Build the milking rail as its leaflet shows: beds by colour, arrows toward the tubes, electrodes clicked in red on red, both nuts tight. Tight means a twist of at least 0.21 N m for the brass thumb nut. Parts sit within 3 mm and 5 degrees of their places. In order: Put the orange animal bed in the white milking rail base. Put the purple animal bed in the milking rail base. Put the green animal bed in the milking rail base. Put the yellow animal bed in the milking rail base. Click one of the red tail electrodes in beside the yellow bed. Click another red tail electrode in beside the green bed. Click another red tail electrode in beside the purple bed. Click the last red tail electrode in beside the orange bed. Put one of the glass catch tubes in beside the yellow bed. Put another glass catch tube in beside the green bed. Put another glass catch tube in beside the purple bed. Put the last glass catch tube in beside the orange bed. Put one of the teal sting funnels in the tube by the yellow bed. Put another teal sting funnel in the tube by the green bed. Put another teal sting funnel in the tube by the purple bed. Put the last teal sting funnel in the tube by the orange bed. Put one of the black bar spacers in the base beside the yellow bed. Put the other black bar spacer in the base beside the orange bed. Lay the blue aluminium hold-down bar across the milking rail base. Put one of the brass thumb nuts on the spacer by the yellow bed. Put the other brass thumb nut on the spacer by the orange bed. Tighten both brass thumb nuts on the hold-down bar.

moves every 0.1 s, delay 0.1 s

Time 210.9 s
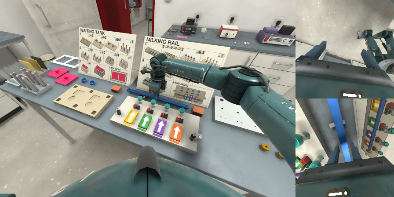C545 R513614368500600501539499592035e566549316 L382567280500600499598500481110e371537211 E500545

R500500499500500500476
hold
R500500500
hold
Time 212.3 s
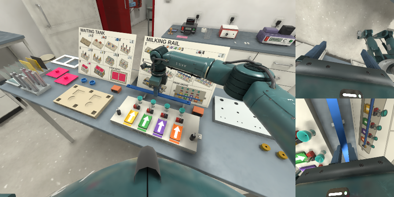C545 R513606368500600501539499592020e567545316 L382567280500600499598500481110e371537211 E500545

R500497500
hold
hold
R500491497
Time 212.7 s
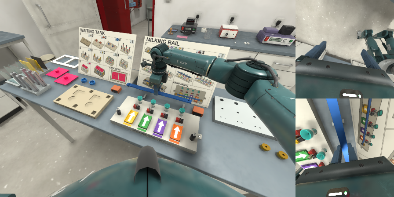C545 R514604368500600501539499592020e567544316 L382567280500600499598500481110e371537211 E500545

R499482492
R496479479
R494481464
R491483453
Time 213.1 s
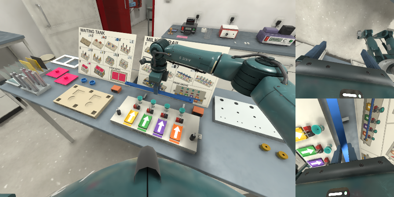C545 R512598362500600501539499592020e571541316 L382567280500600499598500481110e371537211 E500545

R490485447499499500500
R490487445e513493497
R491488445e509492498
R491490447
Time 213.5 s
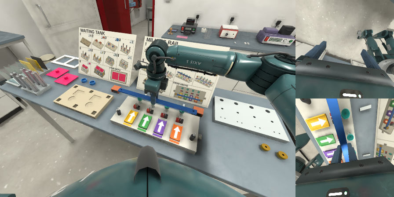C545 R508592339500600501538499593020e578539314 L382567280500600499598499481110e371537211 E500545

R491493453499499500500
R494505470
R498519485
R501521495
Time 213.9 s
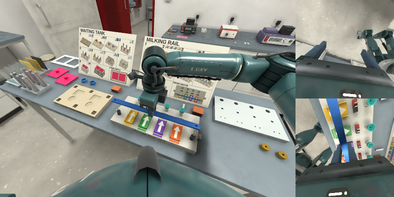C545 R506592323500600501537499593020e580537314 L382567280500600499598500481110e372537211 E500545

R502514500
R502506501
hold
R500500500
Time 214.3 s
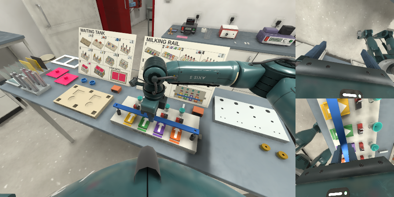C545 R506597323500600500537500593020e580541314 L382567280500600499598500481110e371537211 E500545

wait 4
R501500498
R502500497
hold
R501500499
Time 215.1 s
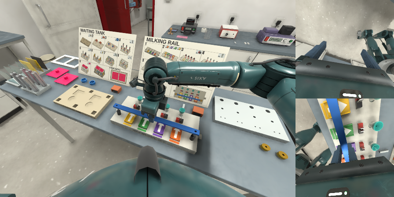C545 R507597322499600501537500593020e581541313 L382567280500600499598500481110e371537211 E500545

R500502500
R500504500
R499504500
R500503500
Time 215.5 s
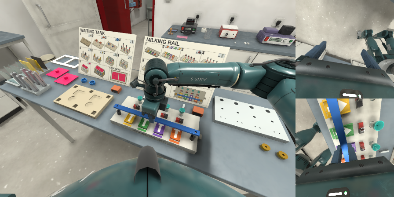C545 R507598322499600500537500593020e581541313 L382567280500600499598500481110e371537211 E500545

R500503500
R501503500
hold
hold
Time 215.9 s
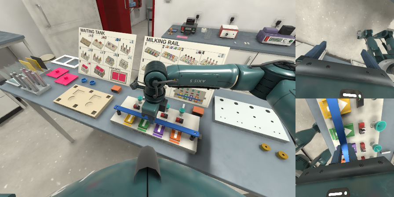C545 R507600322499600500537500593020e581542313 L382567280500600499598500481110e371537211 E500545

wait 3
R500505500
R500510501
R500511500
R499509500
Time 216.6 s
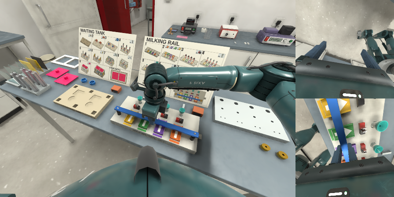C545 R507602322500600501537500593020e581543313 L382567280500600499598500481110e371537211 E500545

R500508500
R500509500499500500514
R500509500499500500510
R500508500500500500500
